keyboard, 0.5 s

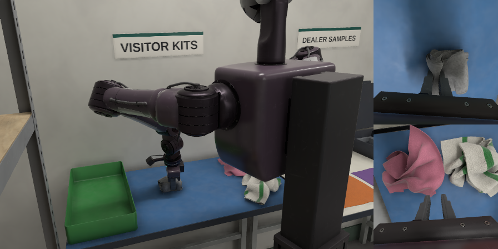R 210 497 1209, 0 100 0, 29 0 -96, 22. L -74 604 1091, -4 96 26, -16 -27 95, 11. Base. Camera 628, -1 30 95, 100 3 0

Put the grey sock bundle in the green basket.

L> a1 r10 w1 x5
